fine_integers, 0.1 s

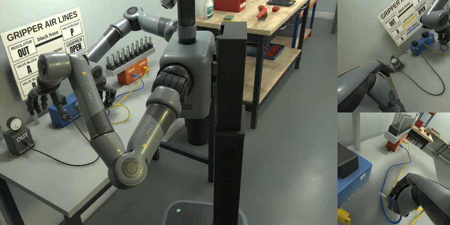R 475 -133 907, 16 16 -97, -38 -90 -21, 9, tips 17 35 123, 25 60 124, 6 61 124, -14 43 56. L 457 299 1138, 0 0 -100, -91 42 0, 96, tips 17 13 122, 29 -106 123, 6 -107 125, -18 -107 121. Base. Camera -122 1115 1687, 19 -83 -53, -98 -19 -6
47482,-13281,90746,-28833,6038,-1838,912,1664,3459,12332,2467,5987,12434,560,6056,12430,-1354,4257,5622,45714,29853,113759,-16914,26456,77,9600,1685,1264,12196,2906,-10598,12349,560,-10690,12459,-1799,-10703,12099,0,0,0

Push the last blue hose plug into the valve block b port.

48337,-13712,90832,-28834,6042,-1834,0,1777,4540,11926,2469,5416,12250,560,5479,12162,-1337,4214,5627,45727,29877,113747,-16914,26455,75,9600,1684,1262,12196,2906,-10597,12349,560,-10689,12459,-1799,-10703,12099,0,-1,0
